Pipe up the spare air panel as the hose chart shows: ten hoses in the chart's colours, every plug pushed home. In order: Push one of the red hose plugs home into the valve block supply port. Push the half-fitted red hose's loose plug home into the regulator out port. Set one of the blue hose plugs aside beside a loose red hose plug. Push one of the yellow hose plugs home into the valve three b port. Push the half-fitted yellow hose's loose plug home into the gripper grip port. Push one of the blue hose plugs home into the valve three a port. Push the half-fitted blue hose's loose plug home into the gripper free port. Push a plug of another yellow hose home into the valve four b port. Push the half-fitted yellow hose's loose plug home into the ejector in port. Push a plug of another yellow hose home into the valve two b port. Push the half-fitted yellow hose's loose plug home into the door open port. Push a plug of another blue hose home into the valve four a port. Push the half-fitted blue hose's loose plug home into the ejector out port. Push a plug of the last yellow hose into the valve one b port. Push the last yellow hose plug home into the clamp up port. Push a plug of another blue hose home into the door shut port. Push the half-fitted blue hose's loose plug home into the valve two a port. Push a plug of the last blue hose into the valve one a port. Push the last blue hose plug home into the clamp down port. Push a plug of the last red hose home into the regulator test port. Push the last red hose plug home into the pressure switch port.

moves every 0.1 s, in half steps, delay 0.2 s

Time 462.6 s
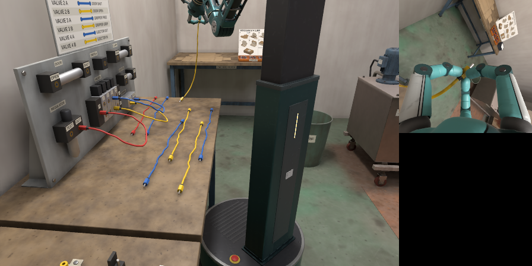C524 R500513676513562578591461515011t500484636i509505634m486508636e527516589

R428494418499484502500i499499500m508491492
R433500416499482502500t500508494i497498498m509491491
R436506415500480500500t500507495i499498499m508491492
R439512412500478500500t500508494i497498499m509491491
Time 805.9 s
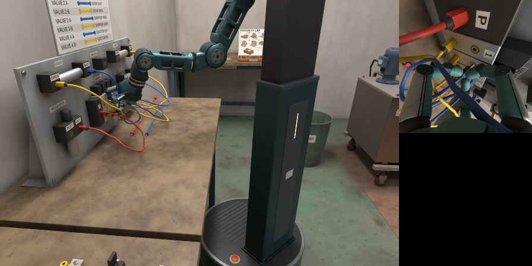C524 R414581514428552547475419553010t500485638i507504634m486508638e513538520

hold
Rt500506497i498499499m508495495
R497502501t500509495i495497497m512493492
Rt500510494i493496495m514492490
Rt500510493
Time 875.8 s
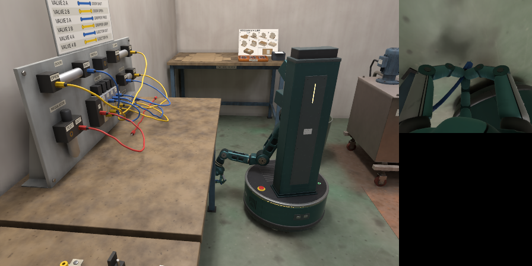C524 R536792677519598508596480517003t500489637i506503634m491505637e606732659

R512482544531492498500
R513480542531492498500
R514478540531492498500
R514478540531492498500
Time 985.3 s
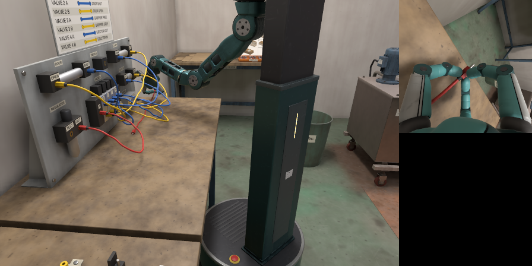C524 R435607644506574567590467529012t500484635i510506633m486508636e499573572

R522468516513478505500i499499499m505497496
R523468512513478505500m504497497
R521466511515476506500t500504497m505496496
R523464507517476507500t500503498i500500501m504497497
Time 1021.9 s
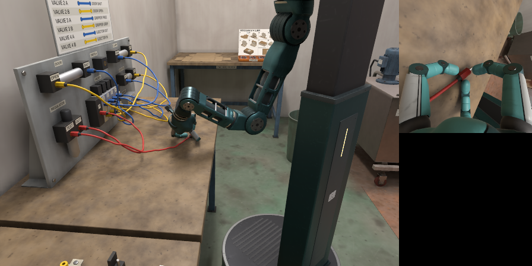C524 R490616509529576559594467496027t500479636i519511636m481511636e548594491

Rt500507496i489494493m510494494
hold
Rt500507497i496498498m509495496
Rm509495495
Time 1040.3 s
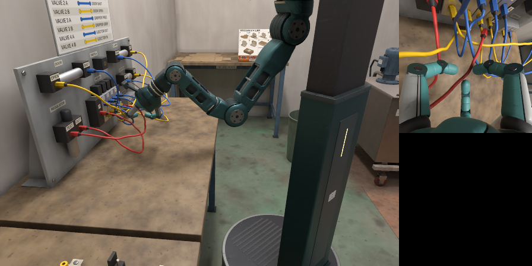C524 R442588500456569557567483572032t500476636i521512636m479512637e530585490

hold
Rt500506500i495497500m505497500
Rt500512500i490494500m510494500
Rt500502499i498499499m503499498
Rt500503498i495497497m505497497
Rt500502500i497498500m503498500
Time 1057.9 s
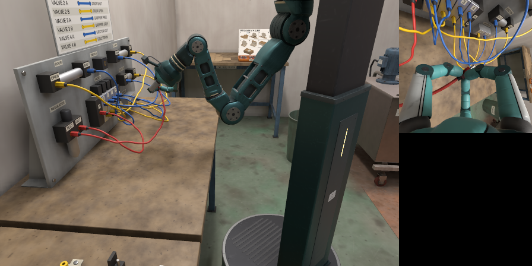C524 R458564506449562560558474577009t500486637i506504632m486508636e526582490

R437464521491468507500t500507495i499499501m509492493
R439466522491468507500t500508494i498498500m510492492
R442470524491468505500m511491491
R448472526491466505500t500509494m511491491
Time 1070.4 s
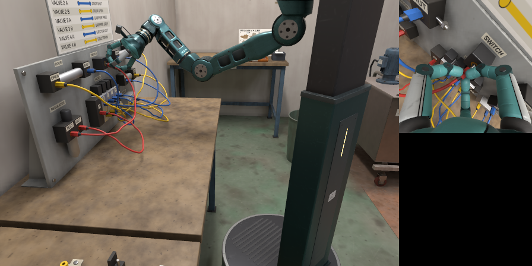C524 R414546518421559483480500598010t500486637i508505633m486508637e505552526

Ri502499502m508491492
Ri502499502m508491492
Rt500506495i502499502m508492492
Ri502499502m508492492
R497502501i502499503m508492493
Rt500507495i503499503m508492493
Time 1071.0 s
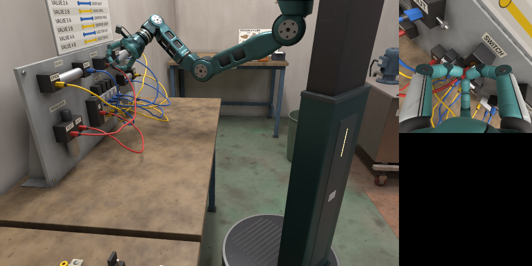C524 R414546518421559483480500598010t500485637i508505633m486508637e505552526

R497498501i503499503m508492493
R497494503501502503500t500508494i502498502m509491491
R496492505500502504500t500507494i502499502m508492492
R498490506500502504500t500506495i502498502m508492492
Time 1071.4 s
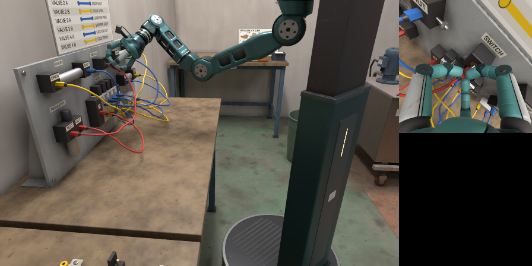C524 R414545518421559484480500598011t500485637i508505633m486508637e505552526

R497488507500502504500t500507495i501498501m509491492
R496488509500502504500i499497499m510491492
R495490507500502504500i494496494m510491491
R497494503501502507500t500508494m510491492
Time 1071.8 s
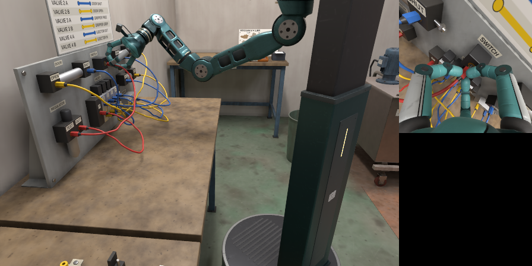C524 R414544519419557485481499598011t500485637i509505635m486508636e505552526

Rm509491492
R495498502i500500501m509490492
R495496502499502502500t500509494i501501502m509490492
Rm509490492
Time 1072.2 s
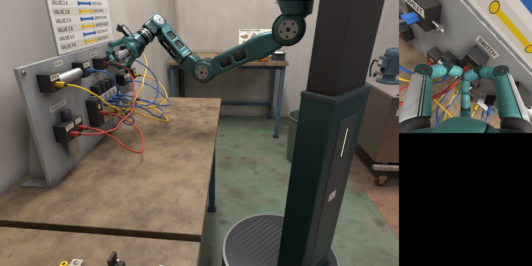C524 R413543519417554486482498598008t500485637i504502630m486508636e506553526

Rm509490492
Rm509490492
Rm509490492
Rm509490492
Rm509490492
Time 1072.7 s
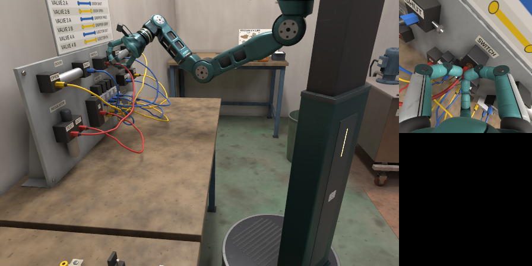C524 R413543519417554486483499598008t500485637i505503631m486508636e506554526

Rm509490492
Rm509490492
R494496504i501500501m509490492
R492494503i501500501m509490492
Rt500509493i501500501m509490492
R491496505i499500500m508490493
R491498505m508490492
R492496503t500509494m508490493
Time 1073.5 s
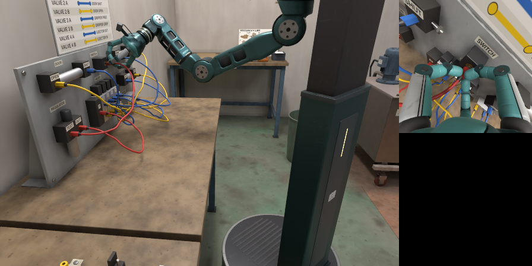C524 R413543519417554486483499598009t500485637i506503632m486508636e506553526

Rm508490492
R494496504m508490493
Rm508490493
Rm508490493
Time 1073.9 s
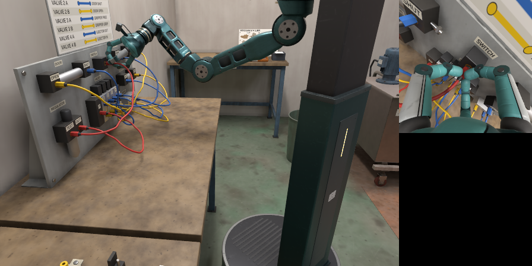C524 R413543519417554486483499598009t500485637i506503632m486508636e505553526

R495498502m508490493
Rm508490493
Rm508490493
Rm508490493
Rm508490493
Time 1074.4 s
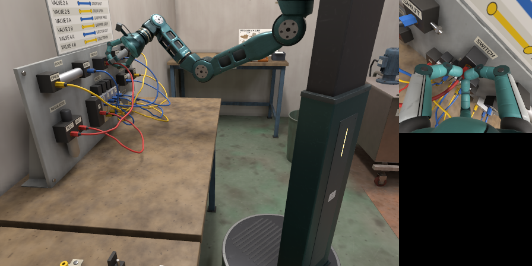C524 R413543519417554486483499598009t500485637i506503632m486508636e505553526

Rt500505497m504495497
R497498501t500499500i499500500m501500500
Ri501501500m499500500
Rt500498500i502501500m498501500
Rt500498500i503502501m498501500
R503500499t500497500m497501500
Rt500498500i502501500m499500500
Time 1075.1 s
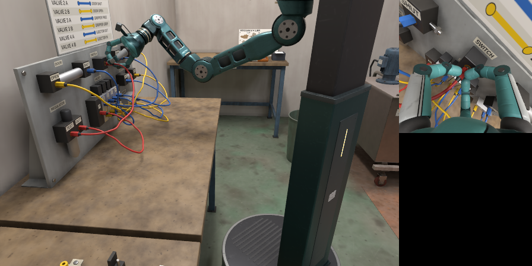C524 R412543520417554486483499599011t500483637i507504632m485509636e505553526

Ri506503502m501500500
Rt500501499i506504502
Ri506503503
Rt500501500
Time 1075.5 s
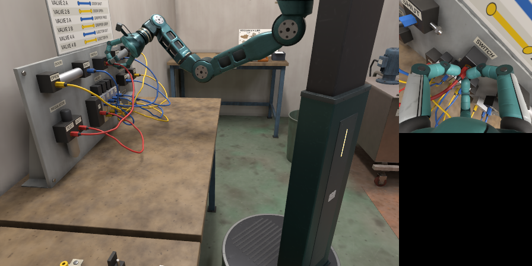C524 R412543519417554486483498599017t500481637i511506633m484509636e505553526

hold
R502500501i501501501
R504500500501500503500
R509502499501502507500
R512504498502506512500
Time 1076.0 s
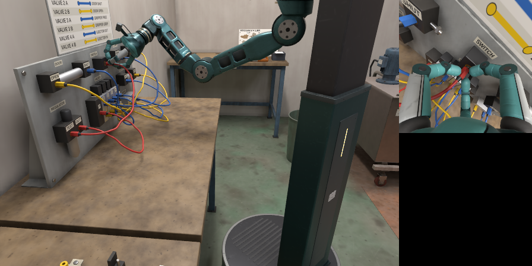C524 R413543519417554486483498599019t500482637i515509636m485509636e506553526

R514506497502506516500
R513506495503506514500
R510506498501504509500
R505504498500502504500
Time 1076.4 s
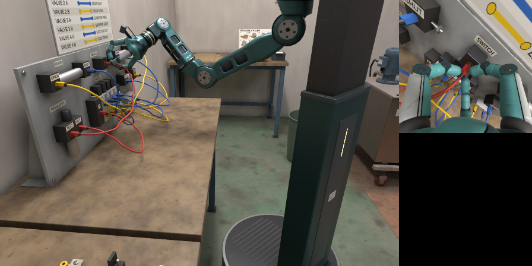C524 R415543519412547490486496599019t500482637i515509636m485509636e509560525

hold
hold
hold
Rt500503499i498499500m502499500
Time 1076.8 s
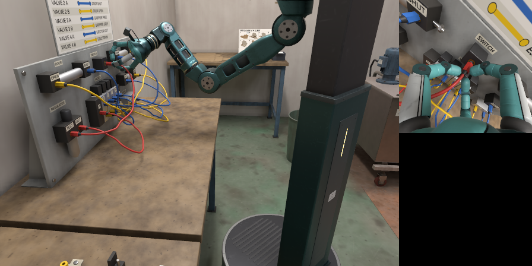C524 R416544519410543492488495599019t500482637i515509636m485509636e511563524

Rt500505499i496498500m504498500
Rt500502499i498499499m502499499
Rt500507496i491495494m509495494
Rt500500501i499500500m501500500
Rt500505497i492496495m508496495
Rt500507496i491495495m510494494
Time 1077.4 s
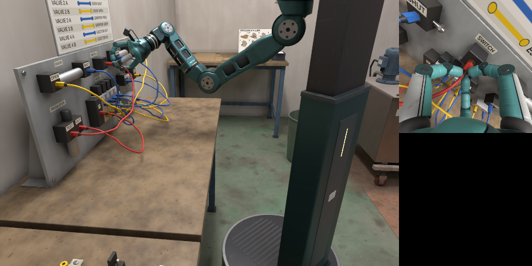C524 R416544519410543492488495599011t500486635i512507635m489507635e511563524

Rt500505497i494497497m507496496
R497498501t500502499i500500501m503498499
R493498501
R488498502t500502499i501501502m502499499
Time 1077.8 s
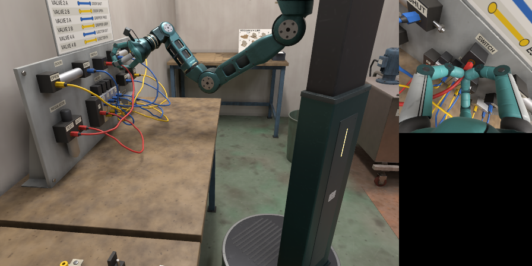C524 R416544519410543492488495599003t500488635i506504632m491505635e511563524

R483500504t500502500
R478500506
R474500506
R470500505
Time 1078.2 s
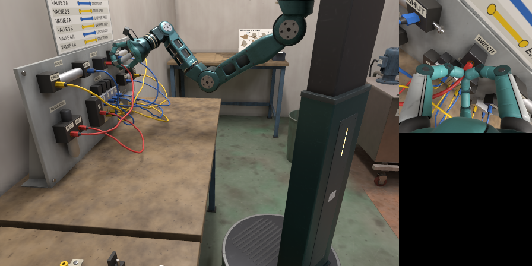C524 R416544519410543492488495599005t500488635i507504633m490506635e511562524

R470502505t500503499i500500501m504497499
R471504503t500504499i499499500m506496498
R474500504m506497498
hold
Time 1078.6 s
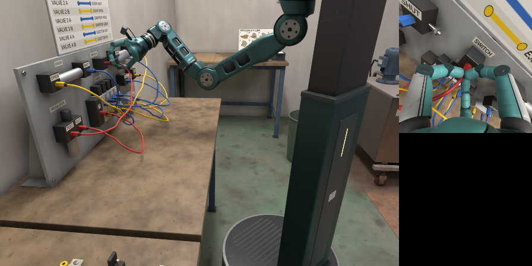C524 R413543519410543491488495599006t500487635i506504632m489506635e509560524

R474498504i498499500m507496497
R475498507t500505498
R475496507i497498499m508495496
Rt500504499i499499501m507496498
R475496507
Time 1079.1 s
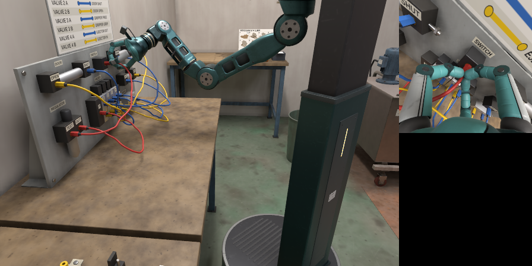C524 R413543519410544491488495599005t500487635i506503632m488507635e509560524

R477494508t500505498i498499499m508495496
R485496505
R494498504t500505498i499500500m508496497
R495498502t500504498m507496497
R495498502t500504499i501501501m506496498
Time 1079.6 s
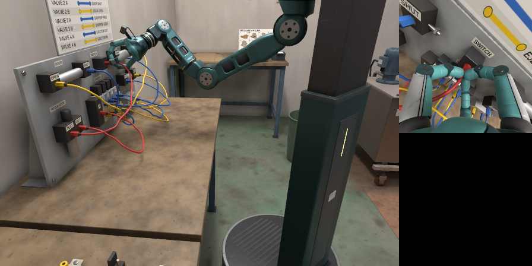C524 R413543519410544491488495599005t500487635i505503632m488507635e509560524

Rt500503499i502501501m505497498
Rt500502499i503502502m504498499
Rt500502499
R495498502t500498500i506503503m500500499
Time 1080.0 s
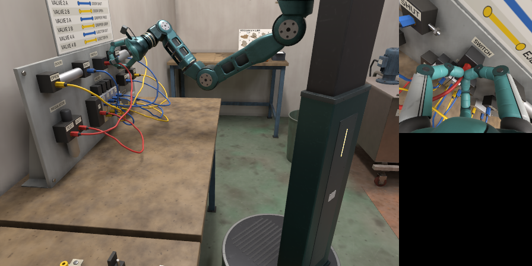C524 R414543520410543492488495599005t500487636i506503633m489507636e509560524

R498498504t500489501i513507503m492505501
R502500501t500483501i518510502m485508501
R505502498t500485501i515509501m486508501
R510500498t500491500
R513498499t500497499
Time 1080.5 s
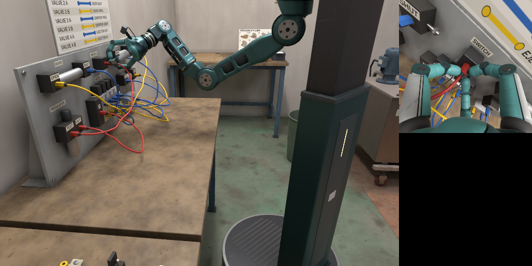C524 R414543520410543492489495599025t500478637i517510636m482510636e510561524

R515498500t500499500
R514494502t500500499
R518486503
R526476506
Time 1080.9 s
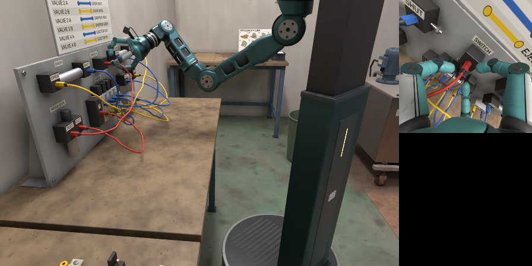C524 R416542520410543492489495599045t500469637i526515637m474515637e511562524

R534472508
R540470508
R546476504
R555482499
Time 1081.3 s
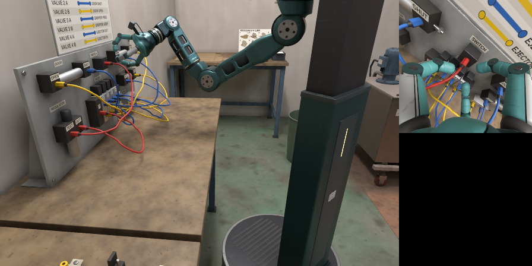C524 R422538521410543492489495599045t500469636i527515637m473515637e511562526

R563488494
R570490492
R578488489498498499500
R583488489
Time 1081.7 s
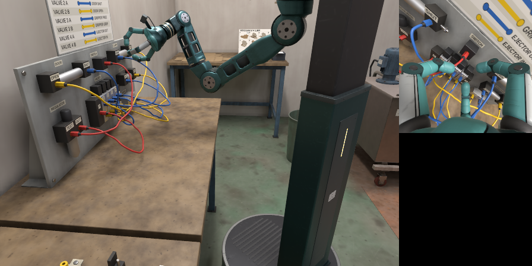C524 R434534521410543492489494599045t500469636i527515637m473515637e514565528

R584486490
R582486491500500500500
R571490491
R558494491
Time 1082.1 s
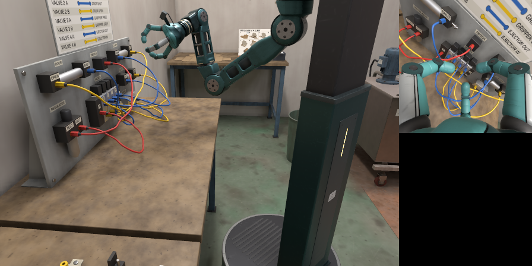C524 R451531519410543491488495599045t500469636i527515637m473515637e519568531

R539496495
R523498497
R512500498
hold
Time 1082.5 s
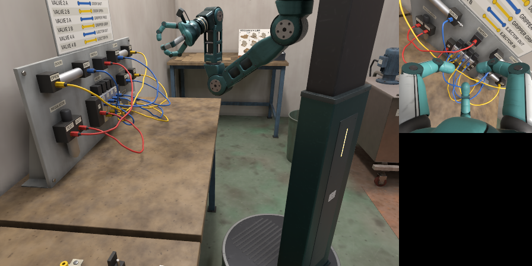C524 R464529517410542492488495599045t500469636i527515637m473515637e522569535

hold
hold
hold
hold
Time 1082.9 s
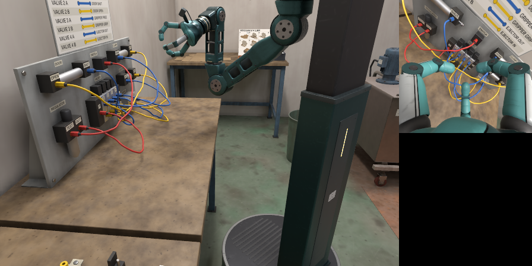C524 R466529517410543491488495599045t500469636i527515637m473515637e522569535

hold
hold
hold
hold
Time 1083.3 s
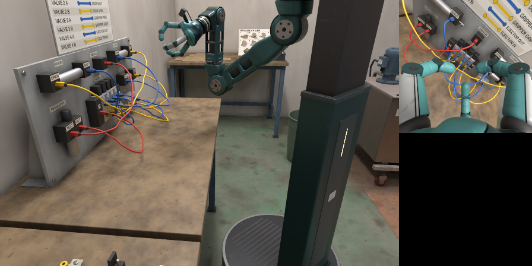C524 R466529517410543491488495599045t500469636i527515637m473515637e522569535

hold
hold
hold
hold
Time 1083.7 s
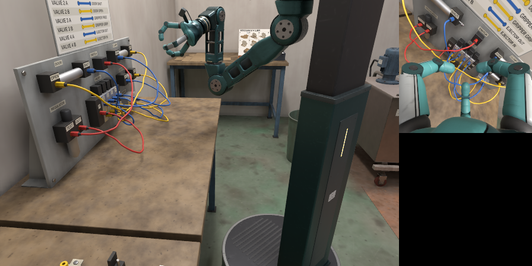C524 R466529517410543491488495599045t500469636i527515637m473515637e522569535

done
